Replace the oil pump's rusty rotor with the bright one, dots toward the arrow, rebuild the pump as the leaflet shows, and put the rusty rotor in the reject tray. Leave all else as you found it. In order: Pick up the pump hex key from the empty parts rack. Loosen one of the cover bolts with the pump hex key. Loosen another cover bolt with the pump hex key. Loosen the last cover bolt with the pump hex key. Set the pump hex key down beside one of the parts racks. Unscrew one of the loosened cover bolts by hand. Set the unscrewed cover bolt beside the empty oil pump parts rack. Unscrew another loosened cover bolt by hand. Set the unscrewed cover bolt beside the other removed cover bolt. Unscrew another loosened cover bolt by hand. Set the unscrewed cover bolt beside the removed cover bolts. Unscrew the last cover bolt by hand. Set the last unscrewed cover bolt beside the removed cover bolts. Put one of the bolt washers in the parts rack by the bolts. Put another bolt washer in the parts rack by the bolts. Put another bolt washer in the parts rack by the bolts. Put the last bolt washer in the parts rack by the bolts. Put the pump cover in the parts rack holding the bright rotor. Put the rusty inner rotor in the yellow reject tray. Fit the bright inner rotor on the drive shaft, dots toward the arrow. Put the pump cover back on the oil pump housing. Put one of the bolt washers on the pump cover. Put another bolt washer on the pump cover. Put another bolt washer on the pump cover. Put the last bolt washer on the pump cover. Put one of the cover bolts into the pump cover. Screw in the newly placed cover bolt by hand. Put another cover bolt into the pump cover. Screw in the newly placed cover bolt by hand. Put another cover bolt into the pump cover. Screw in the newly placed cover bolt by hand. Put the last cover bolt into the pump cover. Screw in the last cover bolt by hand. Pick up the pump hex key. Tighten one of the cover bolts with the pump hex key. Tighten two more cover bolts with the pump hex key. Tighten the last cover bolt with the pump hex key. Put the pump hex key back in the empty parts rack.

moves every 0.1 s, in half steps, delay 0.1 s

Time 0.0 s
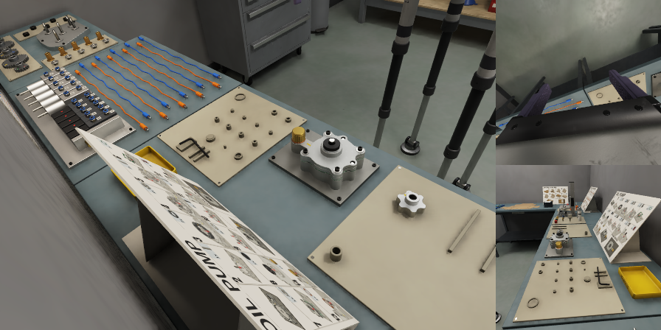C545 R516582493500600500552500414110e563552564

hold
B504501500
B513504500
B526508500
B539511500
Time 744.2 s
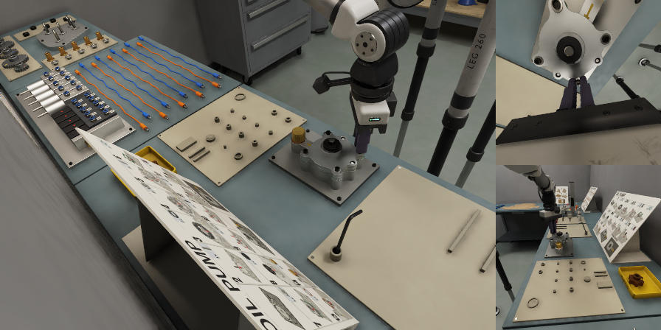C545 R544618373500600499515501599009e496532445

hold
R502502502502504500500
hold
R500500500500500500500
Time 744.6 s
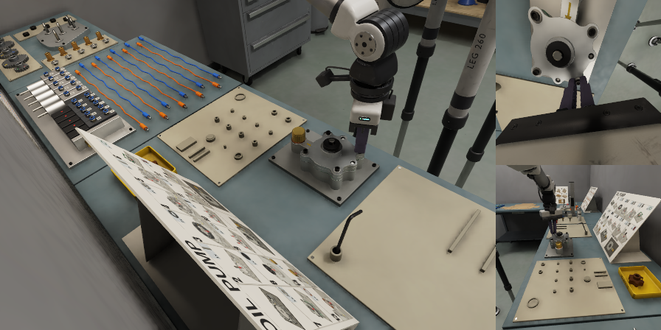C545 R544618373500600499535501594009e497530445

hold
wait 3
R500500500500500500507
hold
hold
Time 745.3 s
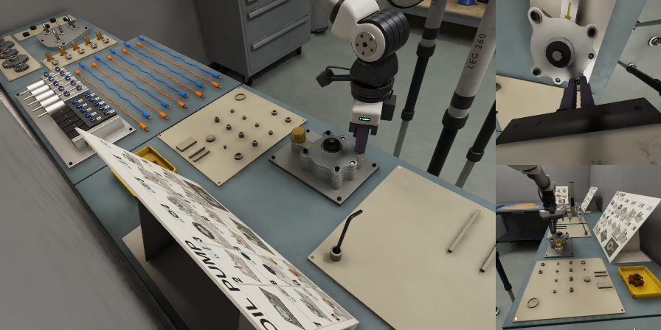C545 R544618373500600499535501594009e497530445

hold
hold
hold
R500500500500488500500e492522502
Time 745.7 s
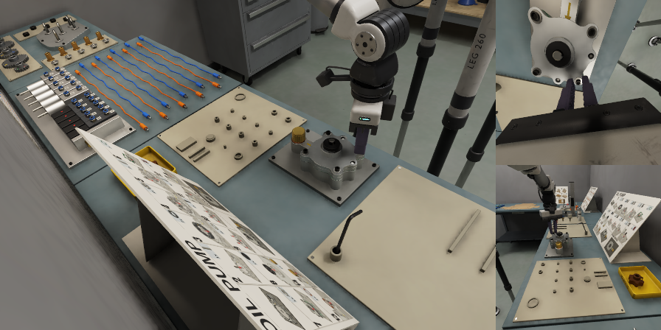C545 R544618374500600499535501594016e497530445

R502502502500464500500e482548505
R500504502500438500500
R500502500500414500500
R500500500500400500500
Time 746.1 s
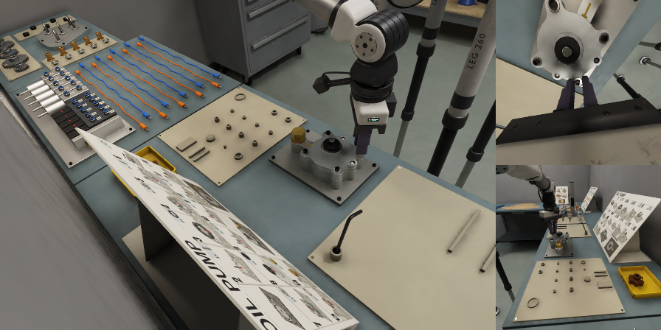C545 R544619374500600500501500600016e494537446

R500500500500396500500
R498500500500394500500e492526500
R500500498500394500500
R500500500500394500500
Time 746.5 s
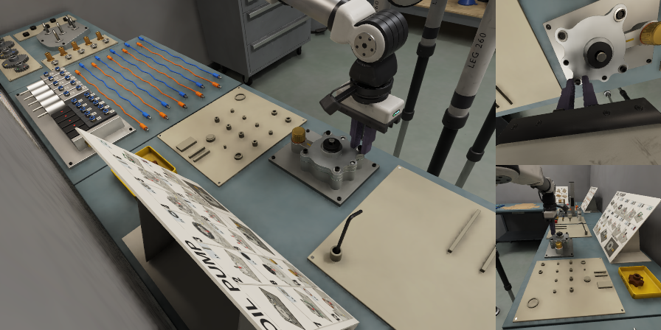C545 R544618374500600500430500571016e493542446

R500500500500392500500
R498498500500394500500e496522502
R500500500500394500500e498514500
R500500500500394500500e502500500
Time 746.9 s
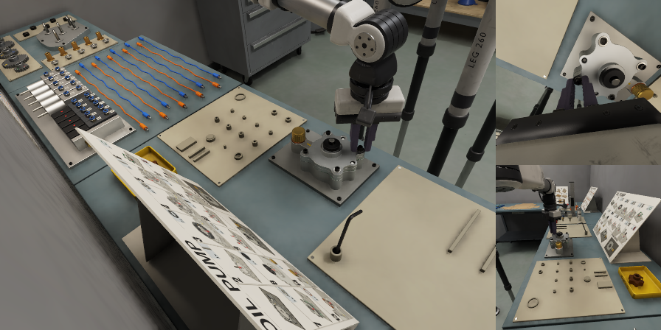C545 R544618373501600500400501499016e492546446

R500500500500394500500
R500500500500394500500
R500500500500394500500
R500500500500394500500
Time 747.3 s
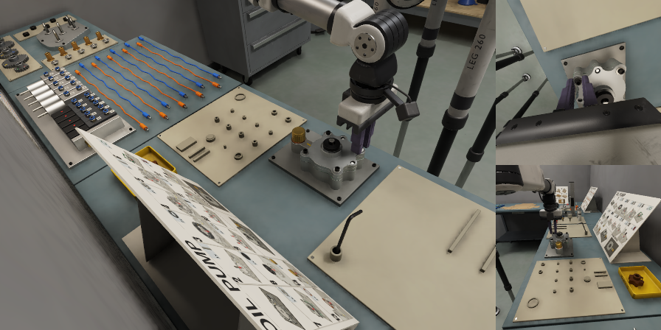C545 R544618373500600500431500428016e492548446

R500500500500394500500
R500500500500392500500
R500500500500392500500
R502500500500394500500
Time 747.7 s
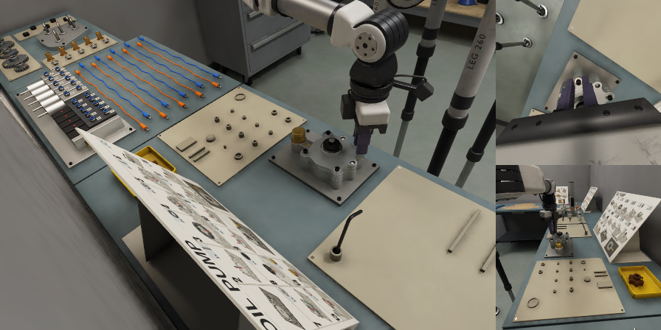C545 R544618373500600500505500400016e491551446

R500500500500394500500
R500500500500394500500
R500500500500394500500
R500500500500394500500
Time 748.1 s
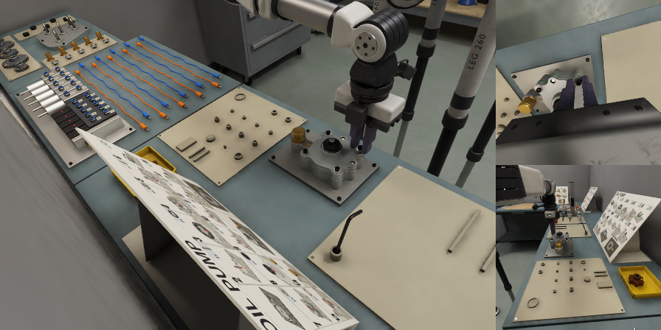C545 R544618374500600500575500434016e491553447

R500500500502394500500
R500500500502402500500
R502500500500422500500
R500500500500448500500
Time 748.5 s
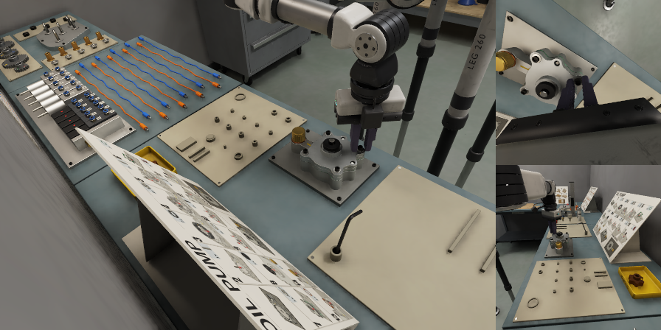C545 R544618374500600500600500503016e490556446

R500500500500476500500
hold
hold
R500500500500500500494
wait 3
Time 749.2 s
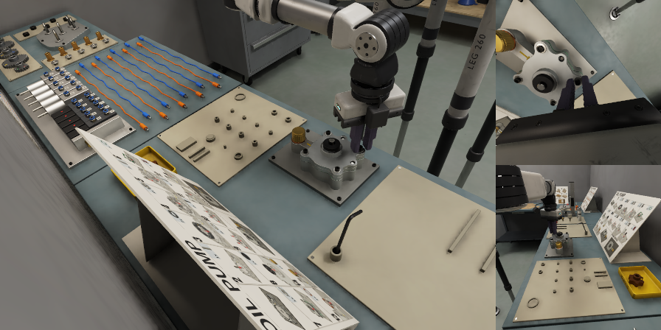C545 R544618374500600500598500519016e490556446

hold
R502500500500500500497
hold
R502500500500500500497
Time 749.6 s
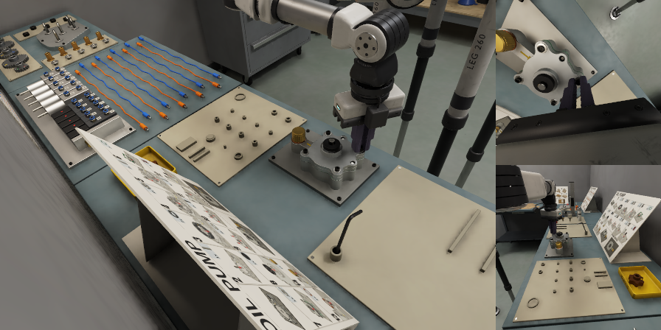C545 R544618374499600500598501519009e490556446

R502500500500502500500
R502500502500522500500
R502500502500548500500e500502502
R502500502500574500500
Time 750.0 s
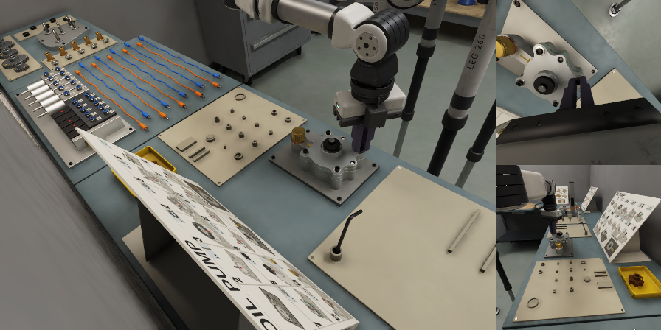C545 R544618374499600500600501508009e490556446

R502500500500596500500
R502500500500606500500
R502500502500608500500
R502500502500608500500e500492502
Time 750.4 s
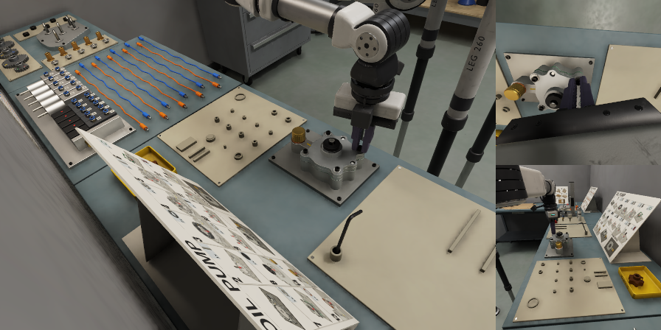C545 R544618373499600500581501441009e491554446

R502500502500606500500
R502500500500606500500
R502500500500608500500
R502500500498608500500
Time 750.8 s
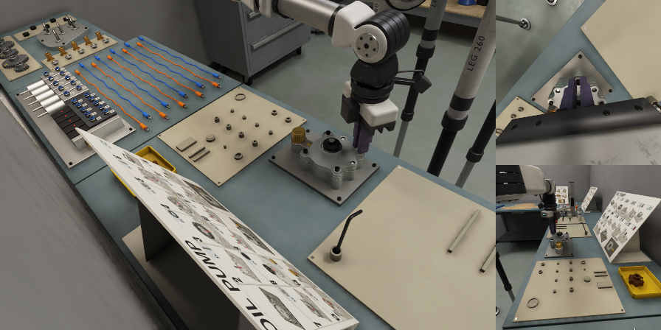C545 R544618373499600501514501401009e491551446

R500500500498606500500e500490502
R500500500500606500500
R502500500500608498500
R502500500500606500500
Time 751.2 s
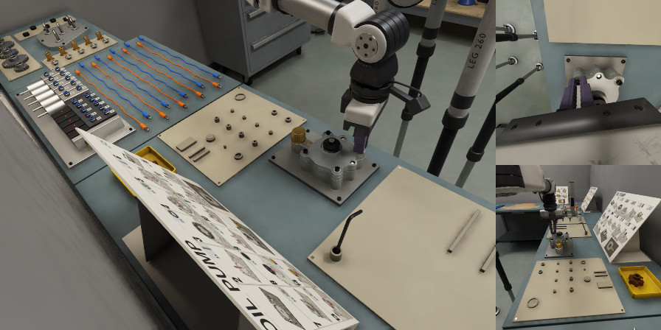C545 R544618373500600501438500422009e491548446

R502502500500606500500
R502502500500606500500
R502502500500606500500
R502502500500606500500
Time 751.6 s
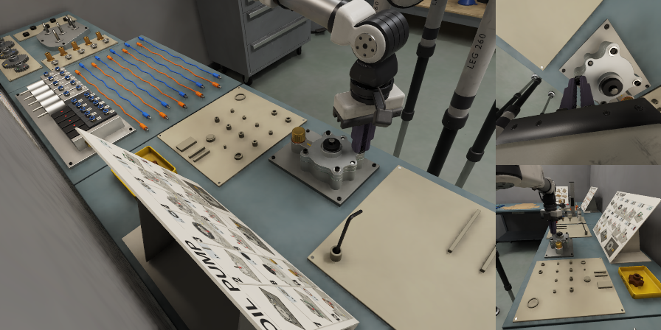C545 R544618373500600501400500490009e492544446

R502502500500606500500e504486500
R502500500500606500500
R502500500500606500500
R502500500500606500500
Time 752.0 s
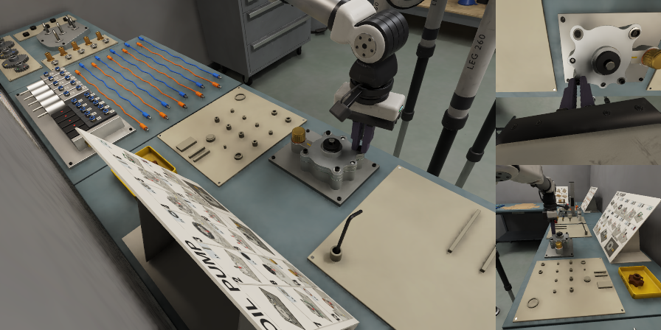C545 R544618373500600500424500565009e493540446

R502500502500608500500
R502500502500608500500e500500500
R502500502500604500500e492522500
R502500502500588500500
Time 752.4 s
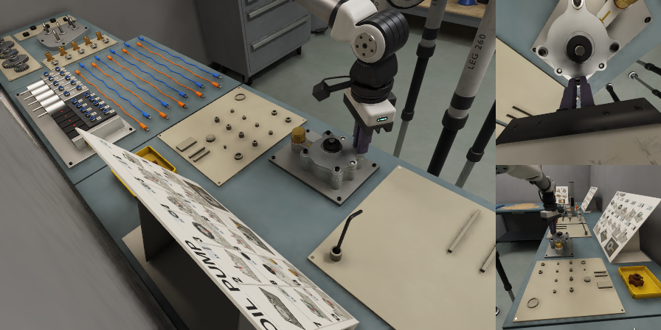C545 R544618373500600500494500600009e494537446

R502500502500566500500
R502500502500538500500
hold
hold
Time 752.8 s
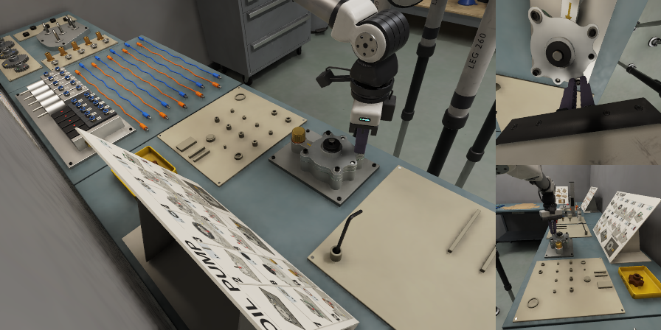C545 R544618374499600499535501594009e494537446

R500500500500500500500
hold
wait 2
R500500500500500500506
hold
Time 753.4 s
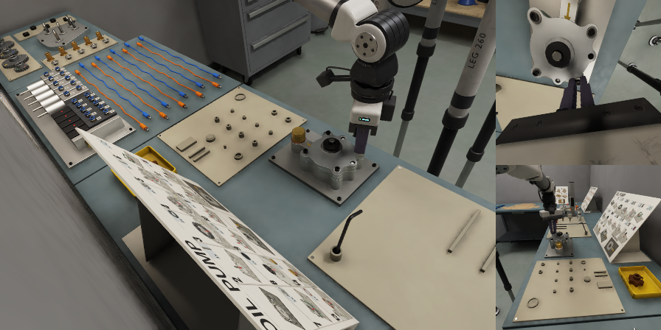C545 R544618374499600499536501593009e494537446

hold
hold
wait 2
R500500500500498500500
R502500500500480498500
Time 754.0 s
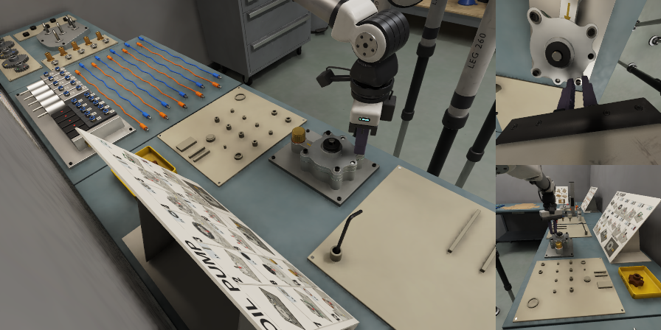C545 R544618374499600499536501593015e494537446

R502500500500458498500
R500500500500432500500
R500500500500408500500
R500500500500396500500
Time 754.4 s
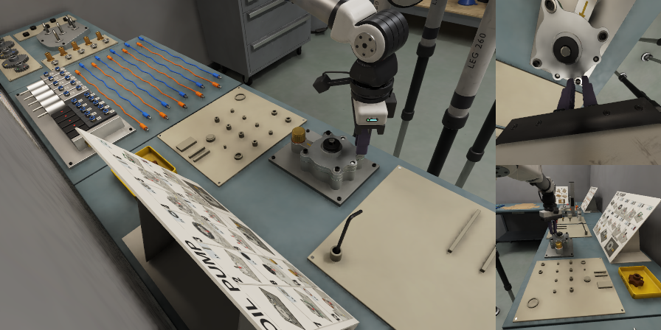C545 R544618373500600499506501600015e494539446

R500500500500394500500
R500500500500392500500
R500500502500392500500
R500500502500394500500e494524500
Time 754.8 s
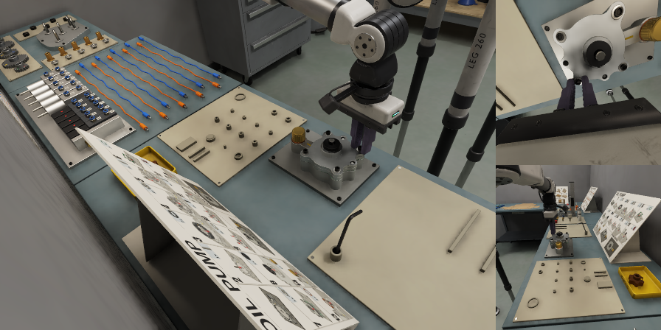C545 R544618373501600500433500574015e493543446

R500500500500394500500
R500502498500394500500
R500500500500392500500
R500500500500392500500
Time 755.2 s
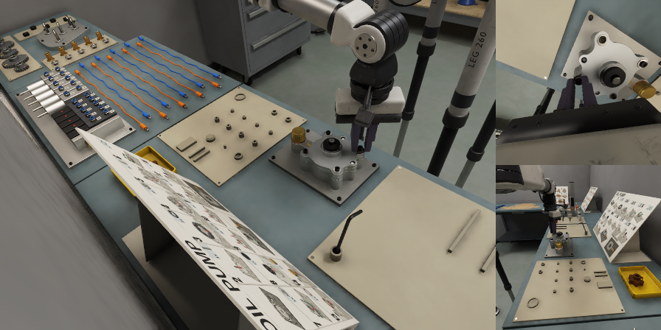C545 R544618373500600501400500503015e491547446

R500500500500394500500
R500500500500394500500
R500500500500392500500e498520502
R500500500500392500500
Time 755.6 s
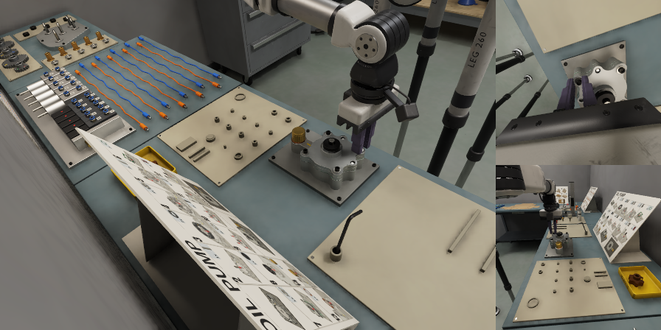C545 R544618373500600501429501430015e491550446

R500500502500394498500
R500498500500394498500
R500500500500394500500
R500502500500394500500
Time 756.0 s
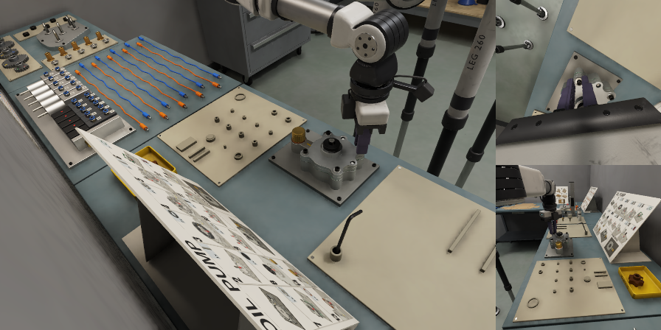C545 R544618374500600501501501400015e491554446

R500502500500392500500
R500500500500392500500
R500500500500394500500
R500500500500394500500
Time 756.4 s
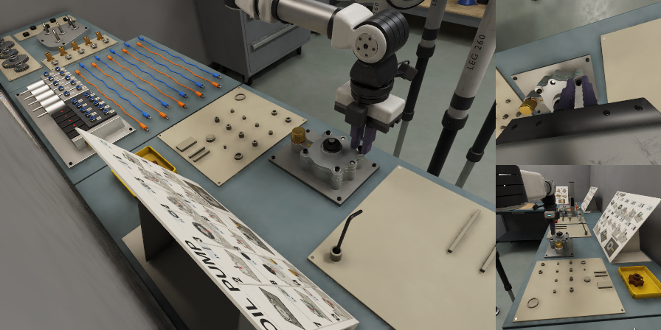C545 R544618374500600500573500432015e490556446

R500500500500394500500
R500500498500408500500
R500500498500428500500
R500500498500456500500
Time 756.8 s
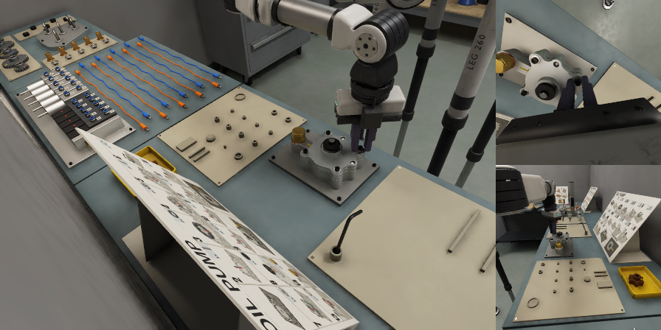C545 R544618374500600500600500501015e490558446

R500500500500482500500
hold
hold
R500500500500500500495
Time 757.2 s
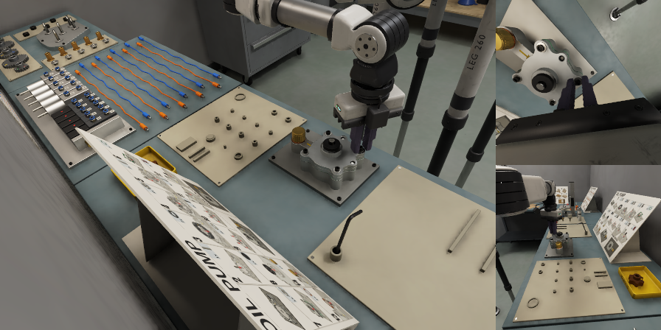C545 R544618374500600500598500522015e490559446

hold
R500500500500502500495
hold
R500500500500500500504
R502500500500500500504
hold
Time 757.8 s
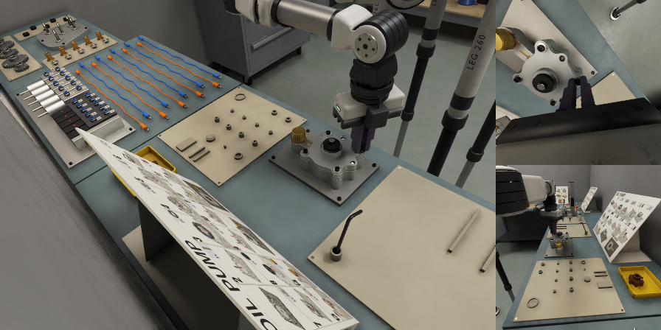C545 R544618373500600500598500521010e490558446

hold
hold
R502500500500516500504
R502500500500542500500
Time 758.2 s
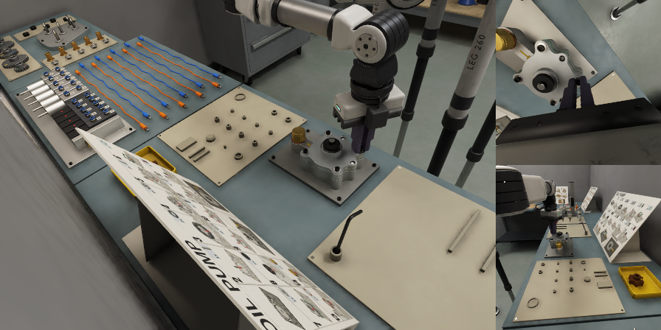C545 R544618373499600500598501521009e490558446

R502500502500570500500
R502500502500592500500e500496502
R502500502500604500500
R502500502500608500500
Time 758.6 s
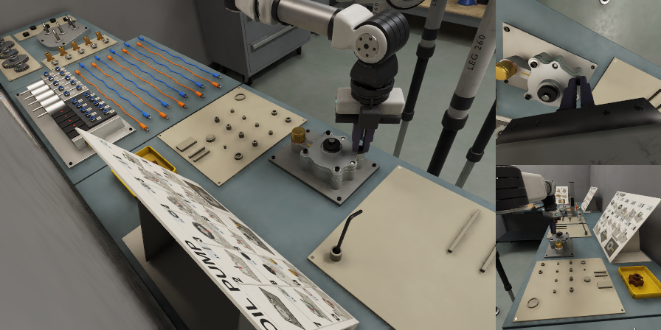C545 R544619373499600500596501473009e490557446

R502500502500608498500
R502500502500608498500e500494500
R502500502500608500500
R502500502500608500500
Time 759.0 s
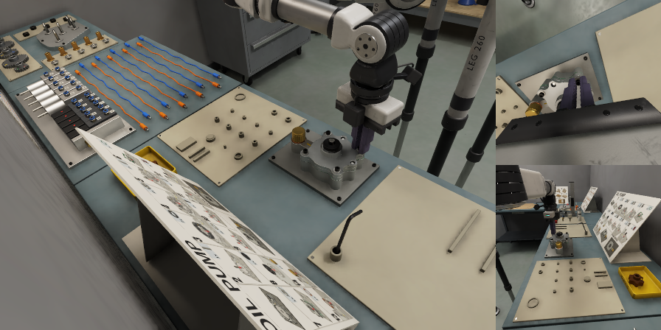C545 R544619373500600500547500412009e491555446

R502500502500608500500
R502500502500608498500
R502500502500608498500
R502500502500608500500
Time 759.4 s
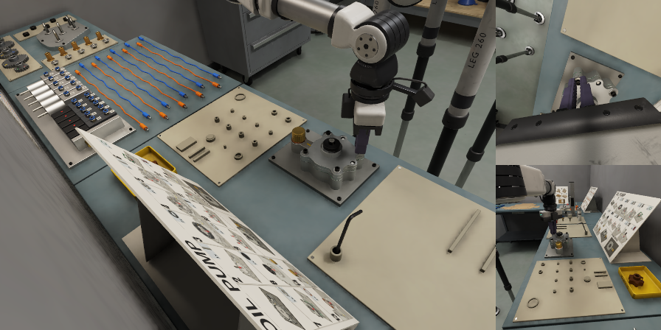C545 R544619373500600500469500405009e491552446

R502500500502608500500e502492498
R502500500500608500500
R502500500500608500500
R502500502500608500500
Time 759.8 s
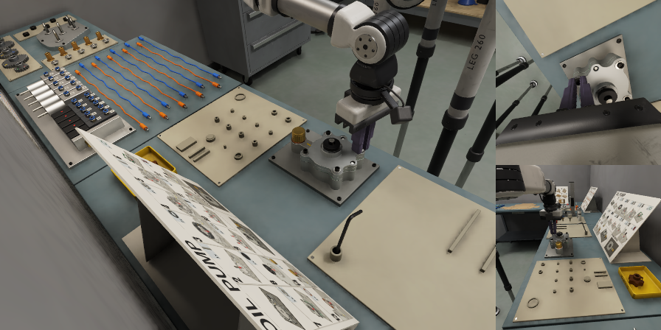C545 R544619373500600501410500457009e491550446

R502500502500608500500
R502500502500606500500e500488500
R502500500500606500500
R502500500500608500500
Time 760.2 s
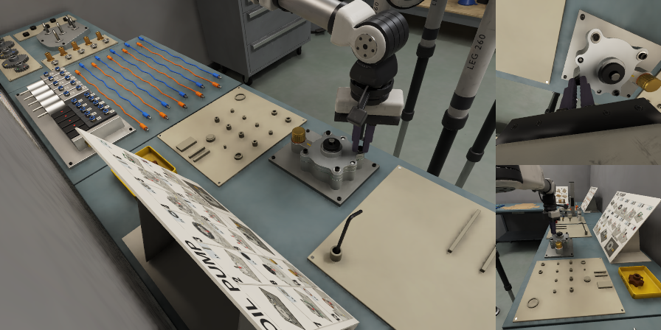C545 R544619373500600500406500535009e492546446

R502500500500608500500
R502500500500606500500
R502500500500606500500
R502500500500606500500
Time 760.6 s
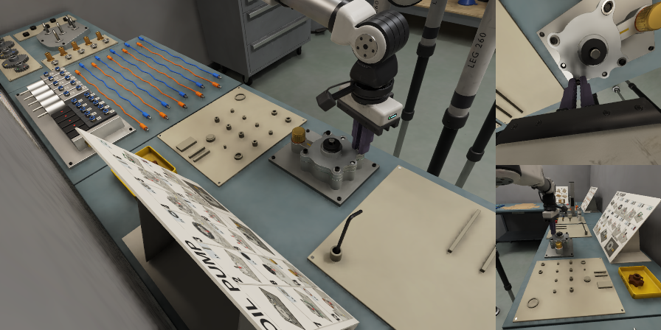C545 R544619373500600500461500592009e493542446

R502500500500592498500
R502500500500572498500
R502500500500544500500
R502500500500518500500
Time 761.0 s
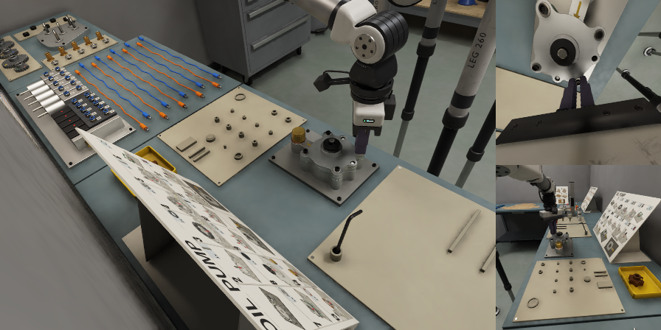C545 R544619374500600500528500596009e494538445

hold
hold
R502500500500498500514
R502500500500498500506
hold
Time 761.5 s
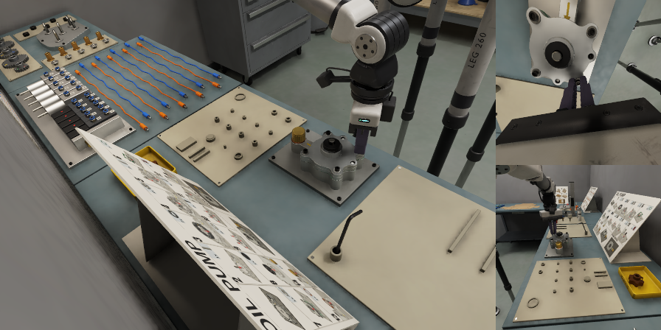C545 R544619374500600500536500593009e494537445

hold
R500500500
hold
hold
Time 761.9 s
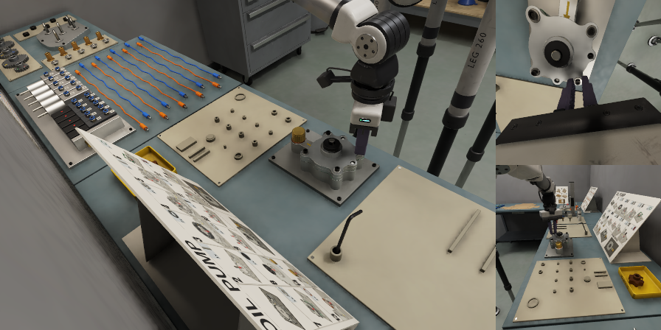C545 R544619374500600500535500593015e494537445

hold
R500500500500492500500e498510504
R500500500500470500500
R500500500500446500500
R500500500500420500500
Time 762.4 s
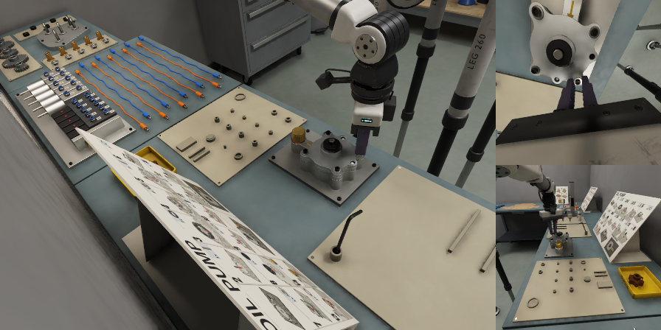C545 R544619374500600500526500597015e494539446

R500500502500400500500
R500500500500394500500
R500500500500394500500
R500500500500392500500
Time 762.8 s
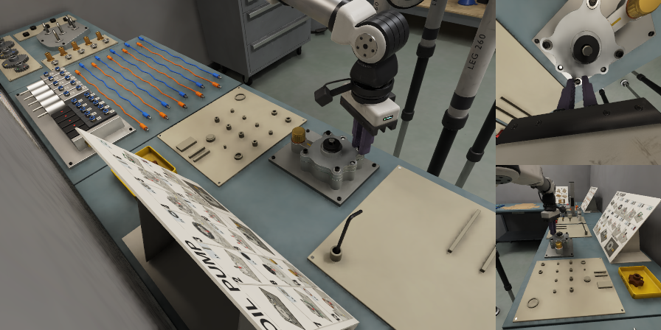C545 R544619374500600500458500591015e493542446

R500500502500392500500
R500500502500394500500
R500500500500394500500
R500500498500392500500
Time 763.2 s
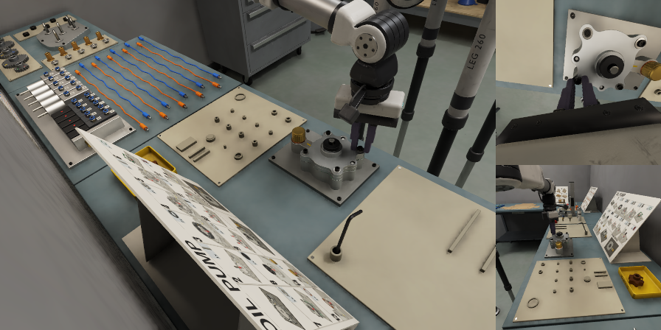C545 R544619374500600500406500533015e492546446

R500500498500392500500
R500500500500394500500e496522500
R500500500500394500500
R500500500500392500500
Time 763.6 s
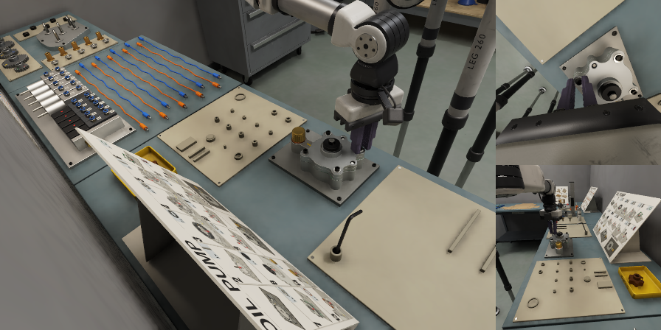C545 R544619373500600500411500454015e491550446

R500500500500392500500
R500500500502394500500
R498500500502394500500
R500500500500392500500
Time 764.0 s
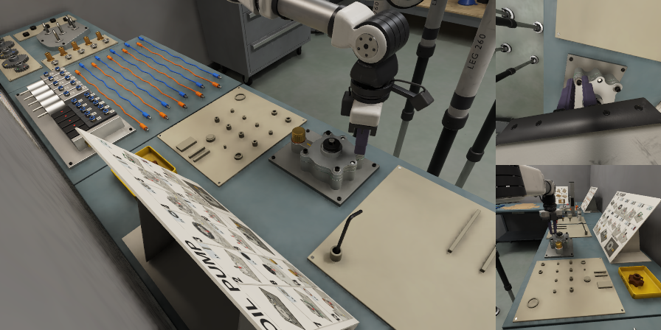C545 R544619373500600501472501404015e491553446

R500498500500392500500
R500498500500394500500
R500500500500394500500
R500500500500394500500
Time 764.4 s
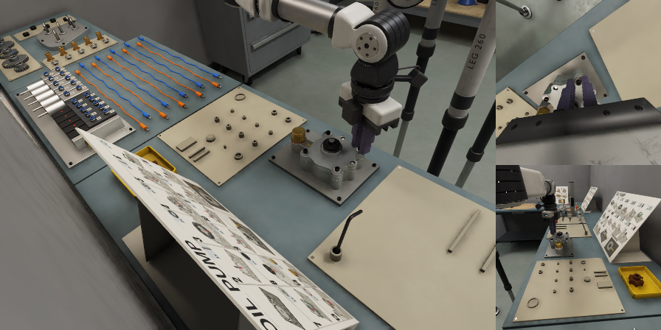C545 R544618373499600500550501413015e491555446

R500500500500392500500
R500502500502392500500e498518498
R500502500502400500500
R500500500500418500500
